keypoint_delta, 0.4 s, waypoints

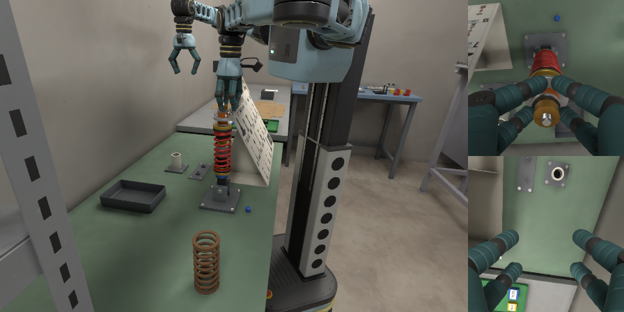R -189 112 1087, 0 100 0, -100 0 2, 50, tips 19 -33 131, 19 33 131, -19 33 131, -19 -33 131. L -8 175 769, 0 100 -1, -27 -1 -96, 2, tips 18 12 128, 19 -6 126, -19 -19 131, -19 20 131. Base. Camera 511, 1 40 92, 100 -3 0

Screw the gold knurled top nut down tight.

R500500500504500500495500500t500500499i500500500m500500500r500500500 L497499495490501499509501500t500501500i500498501m500513495r500487496 B500500500
